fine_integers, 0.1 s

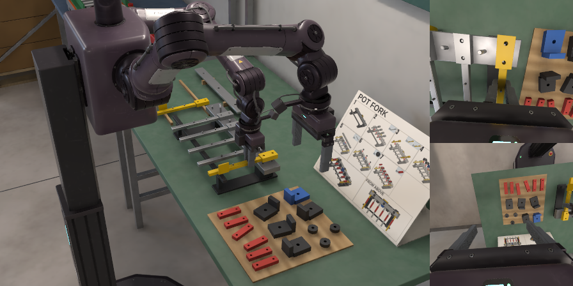R 384 -476 365, 0 0 -100, 0 100 0, 110. L 417 -98 91, 0 0 -100, 2 -100 0, 16. Base. Camera -221 -1352 1084, 32 77 -55, 92 -40 -3
38364,-47585,36478,-4,-31393,-19,11000,41687,-9811,9078,-31378,-263,43,1552,0,0,0

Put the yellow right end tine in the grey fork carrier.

38333,-47645,36456,-10,-31406,-16,11000,41667,-9885,9000,-31379,-258,41,0,-2,9,-2
